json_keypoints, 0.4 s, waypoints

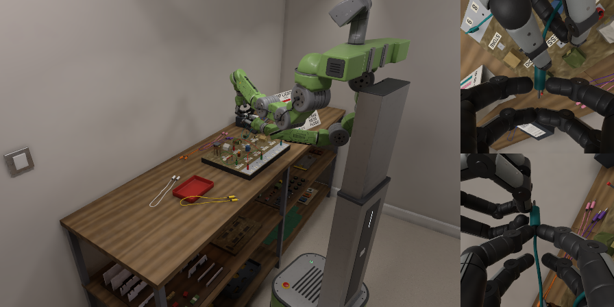R 623 -20 219, 99 -12 -8, -13 -50 -86, 1, tips 18 -10 146, 18 7 146, -18 12 148, -18 -11 147. L 657 -59 244, 6 -34 -94, 65 73 -22, 10, tips 19 14 131, 18 -12 130, -18 -8 132, -18 8 132. Base. Camera -563 1240 921, 64 -61 -47, -69 -72 0
{"right": {"points": [504.2, -4.9, 229.1, 624.4, -14.3, 228.6, 621.5, -24.9, 210.3], "thumb": [18.4, -10.1, 145.9], "index": [18.4, 7.2, 146.5], "middle": [-18.4, 12.2, 147.6], "ring": [-18.4, -11.3, 147.5]}, "left": {"points": [649.7, -18.9, 356.4, 666.8, -48.4, 240.3, 647.1, -70.5, 247.0], "thumb": [18.5, 14.5, 130.8], "index": [18.4, -11.9, 130.3], "middle": [-18.4, -7.6, 131.9], "ring": [-18.4, 7.8, 131.5]}, "base": [0.0, 0.0, 0.000]}

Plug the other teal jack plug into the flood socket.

{"right": {"points": [503.4, -5.0, 228.7, 623.4, -14.8, 227.1, 620.7, -24.6, 209.8], "thumb": [18.4, -2.2, 142.3], "index": [18.4, -5.7, 140.8], "ring": [-18.4, -11.5, 147.5]}, "left": {"points": [650.6, -2.9, 397.9, 679.4, -19.8, 278.1, 637.1, -67.6, 292.5], "thumb": [18.5, 33.1, 133.0], "index": [18.4, -33.5, 133.2], "middle": [-18.4, -31.4, 131.8], "ring": [-18.4, 31.3, 132.4]}, "base": [-0.1, 0.1, 0.000]}
